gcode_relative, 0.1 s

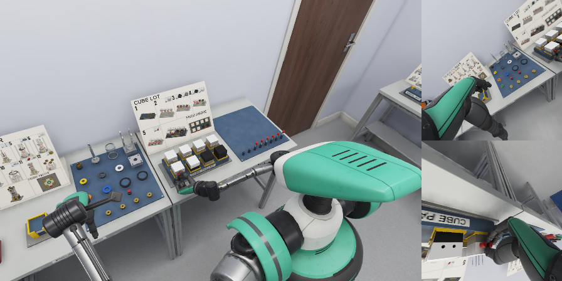R 547 198 72, 100 8 2, -2 50 -86, 9, tips 15 34 124, 24 55 125, 5 60 125, -10 43 56, -22 41 51. L 369 565 332, -1 0 -100, -100 1 1, 96, tips 15 12 123, 21 -106 124, 4 -106 125, -13 -107 122, -28 -104 102. Base. Camera -69 468 1017, 57 -39 -72, -52 -85 6

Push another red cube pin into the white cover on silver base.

T1 G91 G1 X0.0 Y0.0 Z0.0 A0.0 B0.0 C0.0 S31.1
T1 M100 (thumb) 0.0 -1.8 0.0
T1 M100 (index) 0.1 3.6 -1.1
T1 M100 (middle) 1.0 -1.4 0.0
T1 M100 (ring) 0.0 -1.2 4.2
T1 M100 (little) -1.1 -0.2 2.1
